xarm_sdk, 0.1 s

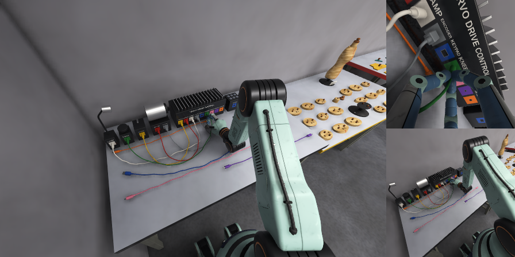R 619 -151 47, 98 5 -17, 14 -83 54, 2, tips 0 -8 147, 7 5 146, -8 6 147. Base. Camera 45 181 681, 62 -24 -75, -37 -93 0
arm.set_servo_cartesian([619.4, -151.3, 47.2, 107.7, -55.3, 78.5])
arm.set_gripper_position(13)
arm.move_thumb(0.0, -8.1, 146.6)
arm.move_index(7.1, 5.4, 146.3)
arm.move_middle(-8.3, 5.8, 146.5)
base.move(0.0, 0.0, 0.0)

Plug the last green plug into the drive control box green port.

arm.set_servo_cartesian([624.6, -151.7, 47.7, 107.7, -55.3, 78.4])
arm.set_gripper_position(0)
arm.move_thumb(0.0, -8.0, 147.6)
arm.move_index(6.1, 1.8, 146.8)
arm.move_middle(-4.9, 0.8, 146.6)
base.move(0.1, 0.0, 0.0)
